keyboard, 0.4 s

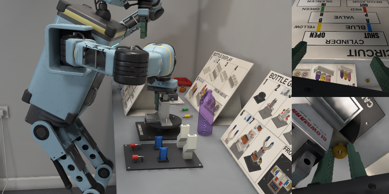R 73 349 1050, 0 100 0, -92 0 39, 24. L -8 80 1350, 0 100 0, 8 0 100, 110. Base. Camera 425, 1 28 96, 100 -3 0

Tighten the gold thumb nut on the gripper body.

R> f1 e3 x24
